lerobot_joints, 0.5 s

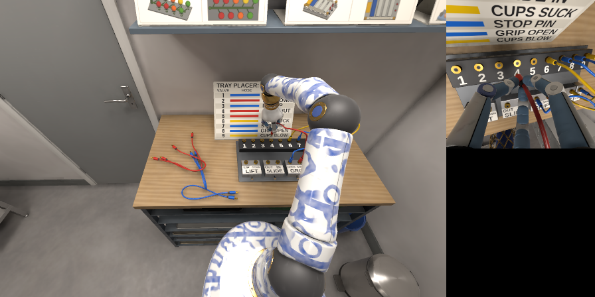R joints 22 47 34 75 -43 67 142, 635 -84 141, 7 -25 -97, -52 -83 18, 7, tips 0 -12 148, 14 5 148, -4 8 145. Torso joints 595. Base. Head 0 50. Camera 17 151 735, 64 0 -77, 0 -100 0
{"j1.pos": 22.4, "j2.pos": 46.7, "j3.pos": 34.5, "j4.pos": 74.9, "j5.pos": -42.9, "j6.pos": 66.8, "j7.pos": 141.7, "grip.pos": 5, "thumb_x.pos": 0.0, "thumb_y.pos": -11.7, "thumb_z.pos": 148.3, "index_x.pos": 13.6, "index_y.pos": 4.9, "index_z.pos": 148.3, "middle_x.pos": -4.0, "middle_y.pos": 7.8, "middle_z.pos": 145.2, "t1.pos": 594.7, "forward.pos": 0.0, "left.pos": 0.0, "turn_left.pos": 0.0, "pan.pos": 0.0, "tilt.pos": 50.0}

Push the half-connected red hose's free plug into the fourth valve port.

{"j1.pos": 22.6, "j2.pos": 49.8, "j3.pos": 34.5, "j4.pos": 72.0, "j5.pos": -44.9, "j6.pos": 66.8, "j7.pos": 143.2, "grip.pos": 0, "thumb_x.pos": 0.0, "thumb_y.pos": -6.0, "thumb_z.pos": 145.6, "index_x.pos": 5.2, "index_y.pos": -1.6, "index_z.pos": 143.7, "middle_x.pos": 0.0, "middle_y.pos": 4.9, "middle_z.pos": 143.3, "t1.pos": 595.4, "forward.pos": 0.0, "left.pos": -0.1, "turn_left.pos": 0.0, "pan.pos": 0.0, "tilt.pos": 50.0}
